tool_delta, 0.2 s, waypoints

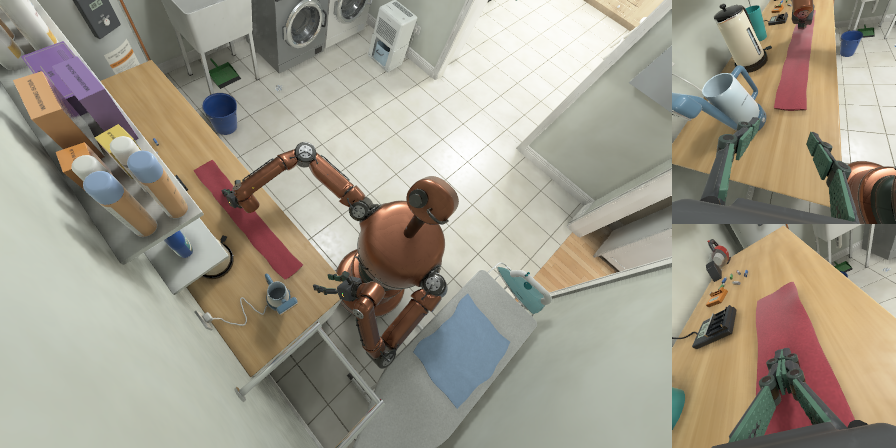R -412 1542 845, -60 60 52, 74 18 65, 0. L 107 1393 341, -65 69 32, 70 37 61, 83. Camera 2450, 10 91 41, 99 -11 0

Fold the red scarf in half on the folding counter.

R501500500500499500500 L500500501
